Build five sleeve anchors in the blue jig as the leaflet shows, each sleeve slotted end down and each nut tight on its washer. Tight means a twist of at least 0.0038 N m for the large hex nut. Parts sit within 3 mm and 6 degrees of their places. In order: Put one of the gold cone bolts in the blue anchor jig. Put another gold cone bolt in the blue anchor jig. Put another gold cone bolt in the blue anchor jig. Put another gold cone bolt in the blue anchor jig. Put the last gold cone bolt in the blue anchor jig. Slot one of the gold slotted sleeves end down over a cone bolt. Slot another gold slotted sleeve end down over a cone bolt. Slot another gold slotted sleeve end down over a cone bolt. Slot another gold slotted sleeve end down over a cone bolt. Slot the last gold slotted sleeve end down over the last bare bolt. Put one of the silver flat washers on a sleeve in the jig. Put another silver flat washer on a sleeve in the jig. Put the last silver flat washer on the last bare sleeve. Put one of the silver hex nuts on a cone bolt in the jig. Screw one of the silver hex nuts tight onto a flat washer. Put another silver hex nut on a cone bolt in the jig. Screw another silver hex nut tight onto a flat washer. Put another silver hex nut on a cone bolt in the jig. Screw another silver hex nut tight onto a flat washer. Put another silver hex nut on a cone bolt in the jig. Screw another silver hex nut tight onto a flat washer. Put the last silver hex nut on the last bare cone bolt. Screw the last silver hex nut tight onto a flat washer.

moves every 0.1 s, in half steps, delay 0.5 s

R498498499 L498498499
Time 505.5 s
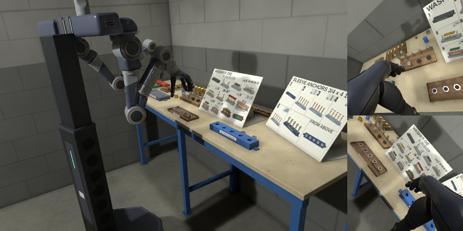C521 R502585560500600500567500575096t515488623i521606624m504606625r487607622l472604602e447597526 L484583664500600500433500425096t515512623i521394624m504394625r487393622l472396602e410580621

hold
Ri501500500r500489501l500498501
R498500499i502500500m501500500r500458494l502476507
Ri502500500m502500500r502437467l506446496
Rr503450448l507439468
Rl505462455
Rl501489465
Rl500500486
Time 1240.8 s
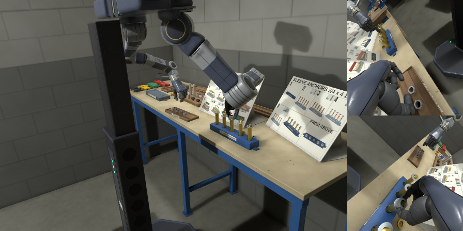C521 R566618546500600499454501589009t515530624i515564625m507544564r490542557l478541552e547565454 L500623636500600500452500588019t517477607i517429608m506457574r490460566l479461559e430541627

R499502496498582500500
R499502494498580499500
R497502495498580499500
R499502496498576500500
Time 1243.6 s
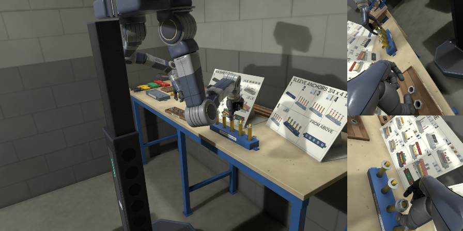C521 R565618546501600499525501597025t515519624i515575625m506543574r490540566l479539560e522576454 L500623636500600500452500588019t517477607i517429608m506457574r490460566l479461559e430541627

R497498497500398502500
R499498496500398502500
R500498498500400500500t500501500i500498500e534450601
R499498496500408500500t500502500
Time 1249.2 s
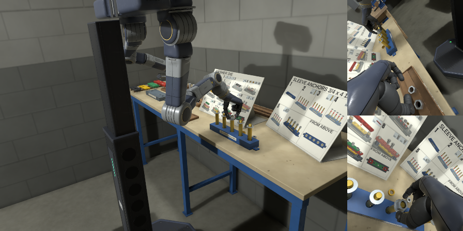C521 R567618546501600500595499532023t515520624i516573626m506544565r490542558l478541553e497581473 L501623636500600500452500588019t517477607i517429608m506457574r490460566l479461559e431541627

R499500496499426502500r500500502e538498458
R499502496499416502500r500500502l501500501
R498500499500410500500r500499501e579484451
R496498501502404500500
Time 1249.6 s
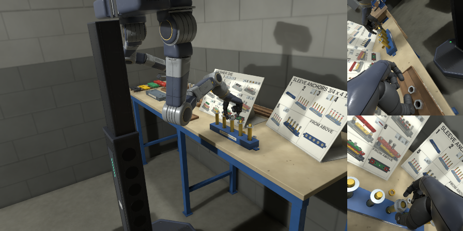C521 R566618546501600500593499538025t515519624i516576626m506543573r490541563l478540557e497581472 L500623636500600500452500588019t517477607i517429608m506457574r490460566l479461559e430541627

R500498498502402501500l500499501
R501498496500400502500
R501496498500400502500
R500496498502400501500
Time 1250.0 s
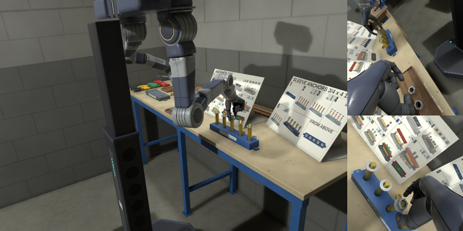C521 R566619546501600498549501587025t515519624i516576626m506543574r490541566l479540559e513579459 L500623636500600500452500588019t517477607i517429608m506457574r490460566l479461559e430541627

R496496499502400501500
R496496499500400502500
R496498499500400502500
R498500499500400502500
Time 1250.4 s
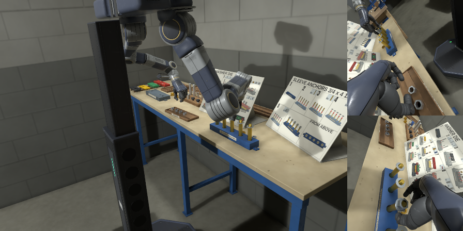C521 R566619546501600498485502599025t515519624i516576626m506543574r490540566l479539560e536570451 L501623636500600500452500588019t517477607i517429608m506457574r490460566l479461559e431541627

R500500498500402500500
R500498498500408500500t499504500i499495499e526454595
R497498497500416500500t500504500i500495499l500500499
R499498496500430500500i500496500l500501500
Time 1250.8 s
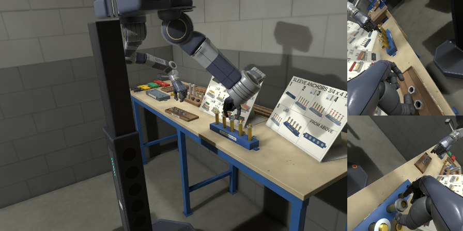C521 R566618546501600500420501561025t515519624i516576626m506543574r490540566l479539560e556559461 L500623636500600500452500588019t517477607i517429608m506457574r490460566l479461559e430541627

R499498494500462500500t500503500i500497500
Rt500507499i500493499m500500498r500501498l500501498
Rt500502500i500498500m500501500r500501500l501500500
R499500496500500500500t500498500i500502500m500500501r500500501l500499501
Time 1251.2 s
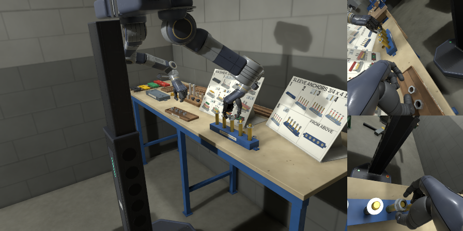C521 R566618546500600500400500492022t515521624i515573625m506543574r490540566l479539560e565549482 L501623636500600500452500588019t517477607i517429608m506457574r490460566l479461559e430541627

R500500498l500499501
hold
Rt500504500i499497500
hold
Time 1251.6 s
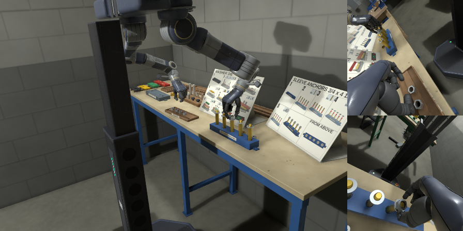C521 R565618546500600500405500468014t515526624i515567625m506543573r490541565l479540558e565546490 L500623636500600500452500588019t517477607i517429608m506457574r490460566l479461559e430541627

hold
Rt500504500i500496500
Ri500496500
Rt500503500i501496500
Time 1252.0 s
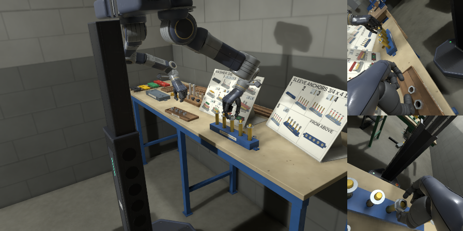C521 R566618546500600500405500468018t515523624i515570625m506543574r490540566l479539560e565546490 L500623636500600500452500588019t517477607i517429608m506457574r490460566l479461559e430541627

Rt500499500i500499500
Rt500504499i500496499m500500499r500500499
Rt501509498i501492498m500500497r500500497l501501498
Rt501512497i502490497
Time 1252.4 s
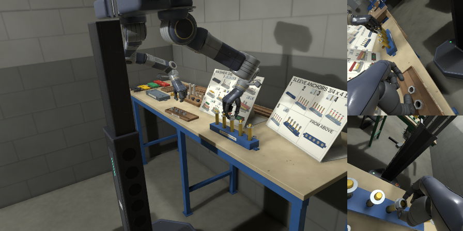C521 R566618546500600500405500468011t515528624i515566625m506543574r490540566l479539559e565546490 L500623636500600500452500588019t517477607i517429608m506457574r490460566l479461559e430541627

R499500496500504500500m500500497r500500497l501500497
R499500496500522498500t501511497i501489497m500500497r500500497l500500498
R500500498500540500500i501490497m500500497r500500497l500500498
R500500498500556500500m500500497r500500497l500500498e499518453
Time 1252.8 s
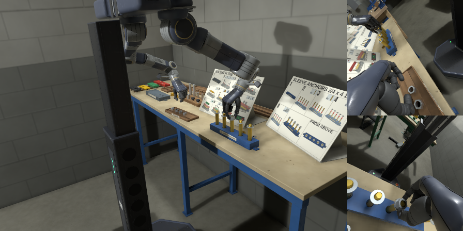C521 R566618546500600500405500468010t515529624i515565625m506543574r490540566l479539559e565546490 L500623636500600500452500588019t517477607i517429608m506457574r490460566l479461559e430541627

R497500497500568500500m500500497r500500497l500501498
R499500496502578500500
R500502498502584500500m500500497r500501497l500501498e473536420
R500502498502586500500
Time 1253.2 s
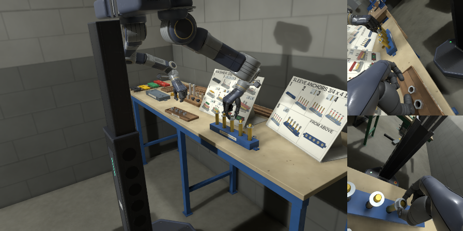C521 R566618546501600500402501479008t515530624i515564625m507543570r490540562l479539556e565546488 L500623636500600500452500588019t517477607i517429608m506457574r490460566l479461559e430541627

R499500496500586500500
R499502496500586500500m500501498r500501499l500501498e445540433
R499502496500586500500
R499502496500584500500
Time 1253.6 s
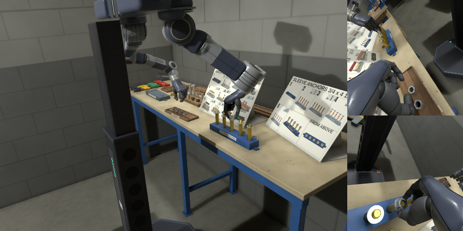C521 R566618546501600500406501533008t515530624i515564625m507543566r490540559l479540554e563553475 L500623636500600500452500588019t517477607i517429608m506457574r490460566l479461559e430541627

R500502498500584500500m500501499r499501499
R498502499500586498500
R498504499500586498500
R499504496500586500500
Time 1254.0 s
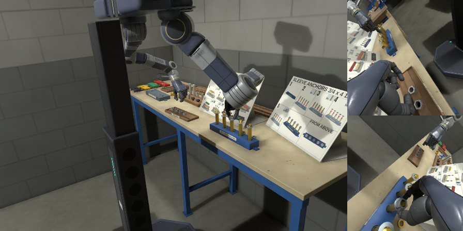C521 R566618546501600499446501584009t515530624i515564625m507544564r490541557l478541551e553561458 L500623636500600500452500588019t517477607i517429608m506457574r490460566l479461559e430541627

R499504496500586500500e381542546
R497504497498584499500t504511498r500501500
R499502496498580499500
R499502496498570500500
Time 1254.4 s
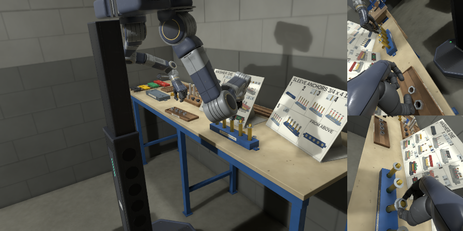C521 R566618546500600500509500600009t514530624i515564625m507545562r490542556l478542551e534571451 L500623636500600500452500588019t517477607i517429608m506457574r490460566l479461559e430541627

R499504496498560500500
R497504495498552499500
R495504495498540499500t503508498i501493499
R495504495498520500500t500502500i500498500
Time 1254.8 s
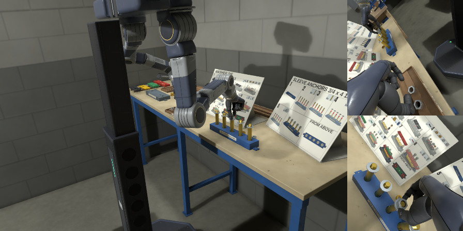C521 R566618546500600501568499573009t514530624i516564625m507545562r490543556l478542551e509580460 L500623636500600500452500588019t517477607i517429608m506457574r490460566l479461559e431541627

R497504495498506500500t499499500i500501500
Rt500497500i500502499
Rt500497500i500503500
Rt500495500i500504500m500500501
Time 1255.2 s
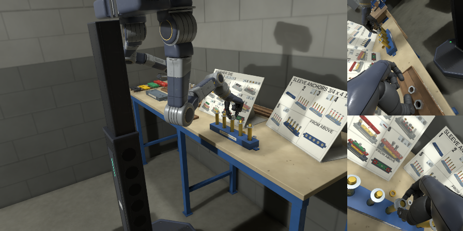C521 R567618546501600501593499537009t515530624i515564625m507545562r490543556l478542551e499581470 L501623636500600500452500588019t517477607i517429608m506457574r490460566l479461559e431541627

Rt501491500i500508501m500499505r500500503l500499501
Ri500507500m500499506r500499504l501498506
Rm500500506r500498507l500498504
Rm499500506r500499504l501498504
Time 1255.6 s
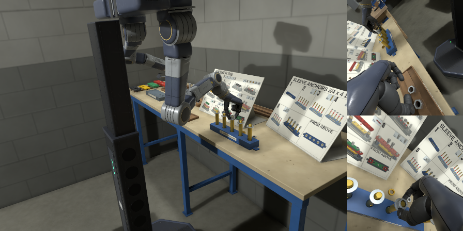C521 R566619546501600500595500532013t514528625i515566625m507545562r490543556l478542551e496581473 L500623636500600500452500588019t517477607i517429608m506457574r490460566l479461559e431541627

Rm499499505r500500503l501499503
Rm500499504r500500502
R498498499500494500500r500500502
R498498499500470500500l500500502
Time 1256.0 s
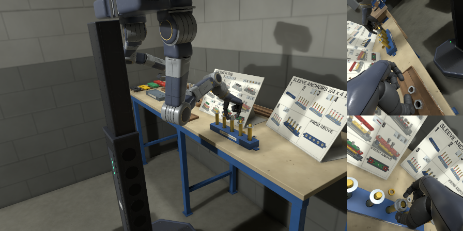C521 R566619546501600500595500532025t515519625i515574625m507544568r490542559l478540554e496581473 L500623636500600500452500588019t517477607i517429608m506457574r490460566l479461559e430541627

R500498498500446500500r500499501
R501498496500428502500r500499501e545496448
R499500494500416502500e535496467
R497500497500410500500e564490458
